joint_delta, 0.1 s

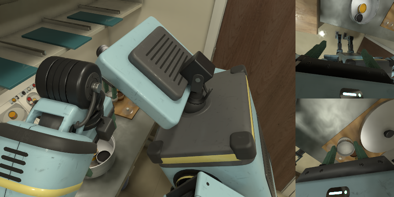R joints 123 45 -80 98 94 -102 -8, 530 -244 968, 0 0 -100, 88 -48 0, 55. L joints 144 50 -53 115 -43 115 -93, 308 218 1206, 0 -21 -98, -2 -98 21, 110. Torso joints 364. Base. Camera 129 464 1582, 22 -75 -63, -95 -31 4

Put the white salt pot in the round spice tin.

R500498501500501499500490 B500500500
